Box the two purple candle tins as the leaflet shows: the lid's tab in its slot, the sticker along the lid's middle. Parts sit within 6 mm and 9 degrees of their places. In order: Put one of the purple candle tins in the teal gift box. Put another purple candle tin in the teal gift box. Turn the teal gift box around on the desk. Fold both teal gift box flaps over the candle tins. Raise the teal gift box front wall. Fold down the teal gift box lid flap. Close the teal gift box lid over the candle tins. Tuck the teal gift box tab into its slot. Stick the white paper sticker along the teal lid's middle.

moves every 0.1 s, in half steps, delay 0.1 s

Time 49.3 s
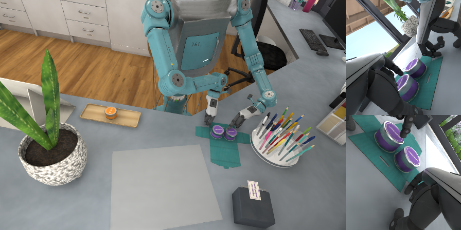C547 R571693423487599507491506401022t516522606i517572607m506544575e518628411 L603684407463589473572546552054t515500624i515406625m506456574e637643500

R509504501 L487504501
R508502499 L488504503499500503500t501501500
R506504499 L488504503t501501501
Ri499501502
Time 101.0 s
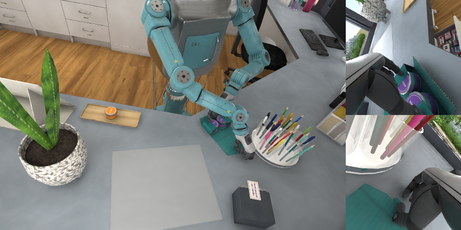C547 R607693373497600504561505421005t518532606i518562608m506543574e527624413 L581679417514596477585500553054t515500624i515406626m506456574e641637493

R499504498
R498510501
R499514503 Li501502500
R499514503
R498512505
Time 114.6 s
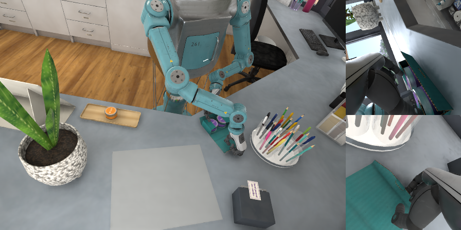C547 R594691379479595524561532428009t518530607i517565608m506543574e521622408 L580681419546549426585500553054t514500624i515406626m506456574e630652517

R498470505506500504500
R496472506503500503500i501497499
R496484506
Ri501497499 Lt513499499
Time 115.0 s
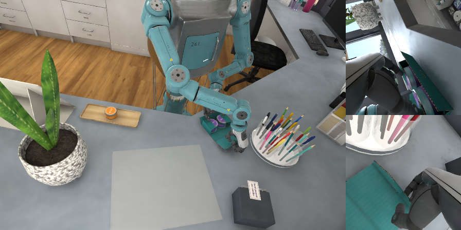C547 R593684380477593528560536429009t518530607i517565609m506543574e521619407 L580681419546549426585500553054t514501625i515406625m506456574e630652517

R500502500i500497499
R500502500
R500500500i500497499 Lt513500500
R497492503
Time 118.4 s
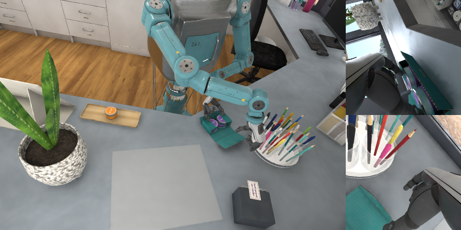C547 R603666372481596523562530427058t516497624i515597625m506543574e529609405 L580680419546549426585500553055t515501624i515406626m506456574e630652517

R521566458476500480500t499499500
R510572478480500483500
R505564491484500487500
R504550498490498491500
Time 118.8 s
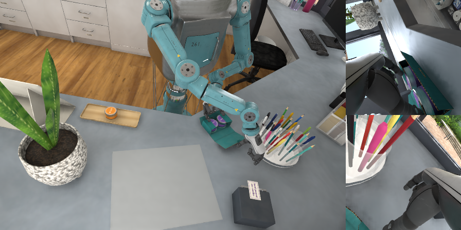C547 R607680364494600507564510424059t515496624i515597625m506543574e530614409 L580680419546549426585500553055t515501624i515406625m506456574e630652517

R503536501493498494500 Li503502501
R500526500496500495500
R499516498 Lt516498500
hold
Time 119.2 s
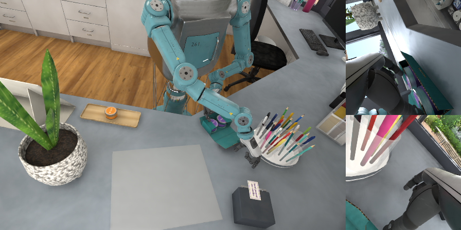C547 R608686364498600503565504424059t515496624i515597625m506543574e529619411 L580680419546549426585500553055t515501624i515406625m506456574e630652517

hold
hold
R498504505501500502500
R494506511502500504500
R493504514507500506500
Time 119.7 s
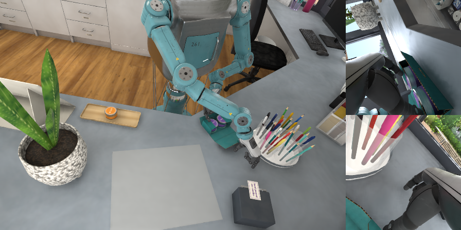C547 R607687365497600503565504424059t515496624i515597625m506543574e529619411 L580680419546549426585500553055t515501624i515406625m506456574e630652517

R495498513510500509500
R496490515513500510500
R493484520514500512500 Lt516497500
R492480527517500514500 Li503503501
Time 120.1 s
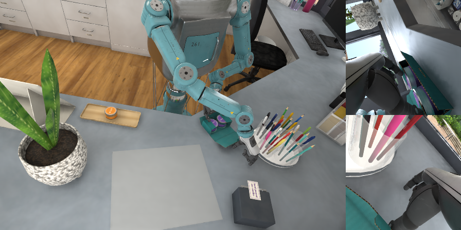C547 R605686368491599510565514425059t515496624i515597625m506543574e529619411 L580680419546549426585499553055t515501624i515406625m506456574e630652517

R491478534520500517500e516474497
R490478543523500518500
R489482550523500518500
R489488557523498518500t501500500
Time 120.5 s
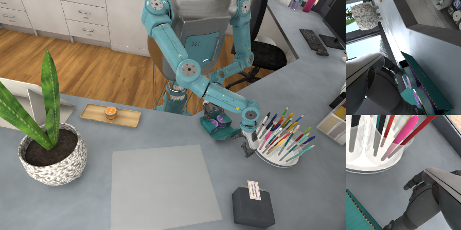C547 R603681377479595525562532428059t515496624i515597625m506543574e531614410 L580680419546548426585499553055t515501624i515406625m506456574e630652517

R489490561521496519500
R490494563521498519500 Li503502501
R493498560518500516500e512492503
R497500538511500511500t501499500e506492499 Lt515497500
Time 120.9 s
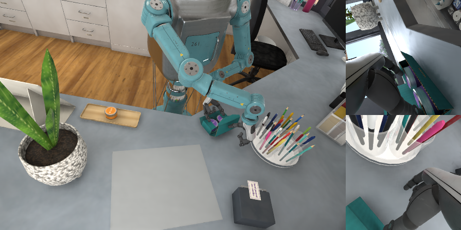C547 R600679389467587536558549435058t515497625i515597625m506543574e534614411 L580680419546549426585499553055t515501624i515406626m506456574e630652517

Re502496499
hold
Rt501499500 Li503502500
hold
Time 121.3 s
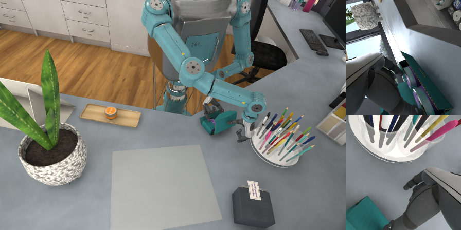C547 R599678394464584540556554437059t515497625i515597625m506543574e535613411 L580680419546549426585500553055t515501624i515406626m506456574e630652517

R498502510503500501500
R493502535508498508500e498494496
R490502552514496512500e503486497
R490500554517498514500e510488504
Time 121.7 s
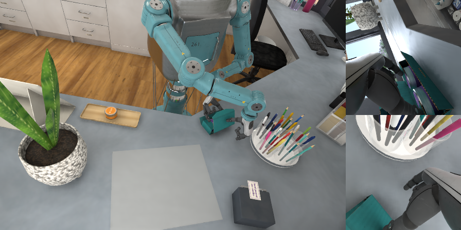C547 R598678399460581543554559440059t515496625i515597625m506543574e534613411 L580680419546549426585499553055t515501624i515406625m506456574e630652517

R489498550516500513500
R491490541511498511500
R493486535508496508500
R501488539508496508500
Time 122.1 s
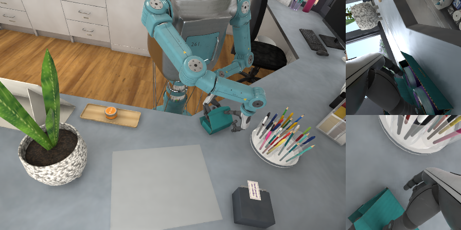C547 R596676409453573550550568447059t515496625i515597625m506543574e535612411 L580680419546549426585499553055t515501624i515406625m506456574e630652517

R502492536507496506500
R498496525500498500500t500500499
R493498514
R493502505499500498500
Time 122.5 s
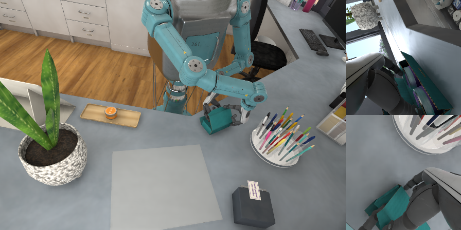C547 R595675416450571550550570449060t516496624i515597625m506543574e536612412 L580680419546549426585499553055t515501624i515406625m506456574e630652517

R499502503
R502502499500500500500 Li503502501
Rt500501501
hold
L502506506
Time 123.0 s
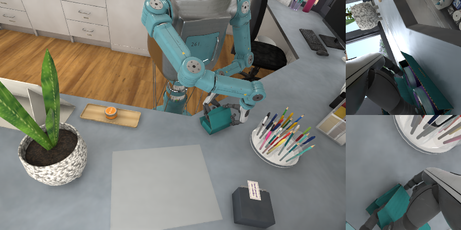C547 R595675417451572550550570449060t515495624i515598625m506543574e534612411 L580680419546549426585499553055t515501624i515406625m506456574e630652517

R500502500 L500490511
R496502502497500497500 L484488529503502503500t514497500
R494502502492500492500t499501500 L468494546503504503500i499500500e496504521
R493504505488500488500 L466502553503510503500t506499499i497499499e508498523
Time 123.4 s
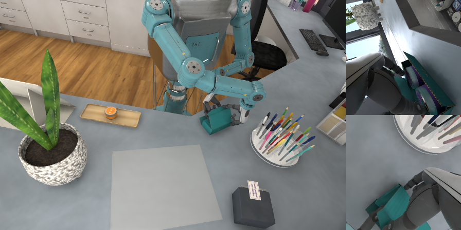C547 R595675417451572550550570449060t516496624i515597625m506543574e533613410 L580679420546550427585499553052t522499625i518407626m506456574e631652518

R494504507486500487500t499501500 L477504547506520504500t493502500e527486517
R494506507485500485500 L485504541509524505500t488503500e540478511
R493506505485500485500 L487504540509526505500t488503500i500499500
R492506506486500487500t500501500 L489506535508524503500
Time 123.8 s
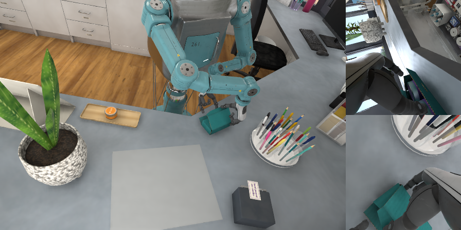C547 R594676418459581541557558442060t515496624i515598625m506543574e527614407 L574679432535554424591499542052t522499625i515407625m506456574e635650522

R493508505487500486500 L494510527508522503500
R496508506487500486500t500501501e476502489 L498514520508522503500
R494506507486500487500 L498514520508524503500
R493506505486500487500 L504514514510524502500
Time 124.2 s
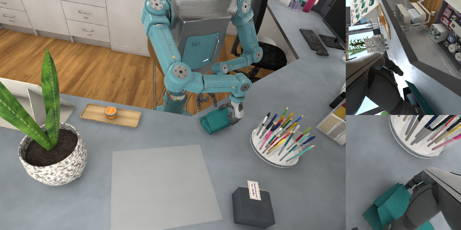C547 R593677418468589533562546436060t515496624i515598625m506543574e521615404 L571681438521559422597499525054t516500624i515406625m506456574e643645522

R495508504487500486500t500502500 L508514503510524502500
R497506503492500491500 L507510497506516504500
Ri500499501
hold
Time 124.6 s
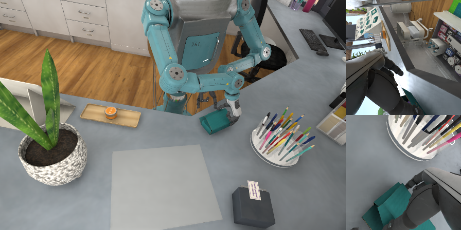C547 R592679419477594524566534433059t515497625i515598625m506543574e517617403 L572684439507564423600500510054t516500624i515406625m506456574e650638517

hold
Ri500499500
Rt500504501i500496501m500500499
Rt500508501i500492501m500500497
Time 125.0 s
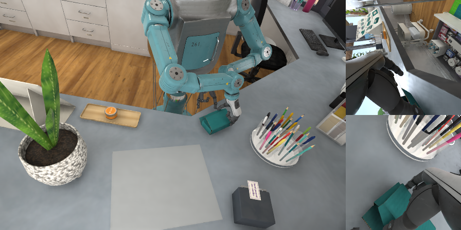C547 R592679419477594524566534433059t515497625i515598626m506543574e517617403 L572684439507564423600501510054t516500624i515406625m506456574e650637517

R498500501t500508501
Rt500508501i500491502m500500497
Rt500505501i500496501m500500497
Rt500503500m500500497
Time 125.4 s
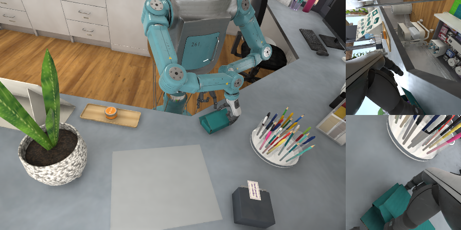C547 R592679419477594524566534433053t515501625i515594627m506544571e517617403 L572684439507564423600501510054t516500624i515406625m506456574e650637517

Rt501504500i500495500m500500497
R496502502t500503500i500496500m500500499 L503504497
R494504507498500501500t500501500i500499500m500500501 L508510488502502499500
R492506508501500502500t500499500i500501500m500500502 L511512480
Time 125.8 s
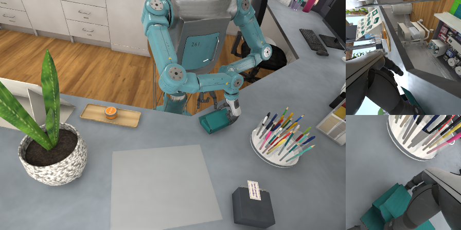C547 R592679419477594524566534433053t515501625i515594626m506544568e516617403 L572684439507564423600501510054t516500624i515406625m506456574e650637517

R498508505504500505500t500498500i500502500 L515510474
R501508502507500506500t500499501 L514508472
R502508499504500505500 L513506475
R500506500503500503500 L513506479t499500500
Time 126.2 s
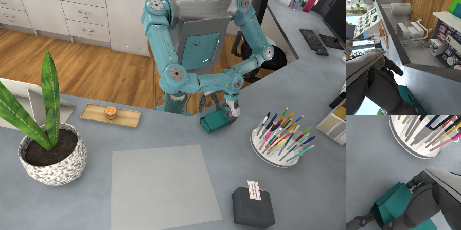C547 R591680420474593526565537434058t515498625i515598626m506544570e517617404 L575687434506565424600501509054t516500624i515406625m506456574e651636513

R500506500 L509506485t498501500
R501506502499500498500i500497501 L507506491
R497506503493500494500t500502500i501496501 L504504494
R494508507489500489500i501495502
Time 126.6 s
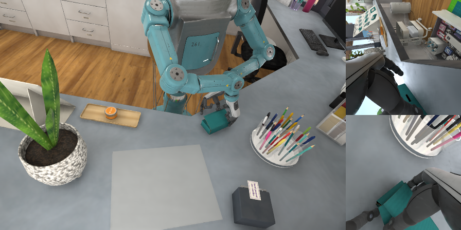C547 R591681420474593526565537433059t515498626i514600625m506544570e517618404 L576688431507565424600500509054t515500625i515406625m506456574e652635511

R494510507487498486500t499503500i501494502
R494510507487498486500i501493502
R494510507486500487500i501492502 Lt498502500
R494512507486500488500i501491502
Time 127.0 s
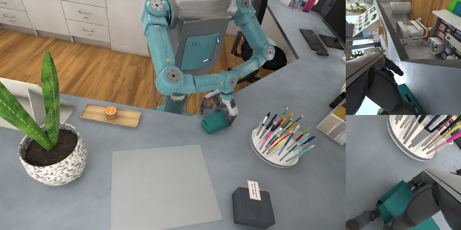C547 R591682421484597517568523431058t515499626i515600626m506544570e514620404 L576688431507565424600500509054t515500625i515406625m506456574e652635511

R494514507486500488500i501491502
R492514508489498489500i501491502
R493512509492498491500i501491502e490506502 Lt498503499
R493510509495498493500t499503500
